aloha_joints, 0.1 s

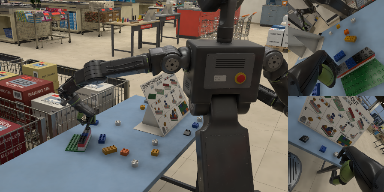R joints 1 40 -31 136 32 -72 6, 309 -121 99, 0 0 -100, 71 71 0, 26, tips 16 18 106, 16 76 108, 6 43 74, -10 40 67, -21 39 60. L joints 10 81 -42 55 127 -87 -142, 233 584 63, 1 0 -100, 17 98 0, 0, tips 21 -43 80, 18 -43 123, 6 -43 74, -10 -40 66, -22 -39 60. Torso joints 467. Base. Camera -1139 472 748, 93 -12 -35, -12 -99 2
[0.182, 1.407, -0.735, 0.961, 2.216, -1.512, -2.474, 0.00, 0.021, -0.043, 0.080, 0.018, -0.043, 0.123, 0.006, -0.043, 0.074, -0.010, -0.040, 0.066, -0.022, -0.039, 0.060, 0.015, 0.703, -0.548, 2.366, 0.563, -1.253, 0.112, 0.27, 0.016, 0.018, 0.106, 0.016, 0.076, 0.108, 0.006, 0.043, 0.074, -0.010, 0.040, 0.067, -0.021, 0.039, 0.060, 0.467, 0.000, 0.000, 0.000]

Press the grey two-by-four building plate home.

[0.178, 1.399, -0.737, 0.954, 2.209, -1.508, -2.481, 0.00, 0.021, -0.044, 0.080, 0.018, -0.047, 0.124, 0.006, -0.043, 0.075, -0.010, -0.040, 0.066, -0.022, -0.039, 0.060, 0.018, 0.700, -0.550, 2.367, 0.562, -1.258, 0.114, 0.28, 0.017, 0.018, 0.106, 0.016, 0.076, 0.108, 0.006, 0.043, 0.074, -0.010, 0.040, 0.066, -0.022, 0.039, 0.059, 0.466, 0.000, 0.000, 0.000]
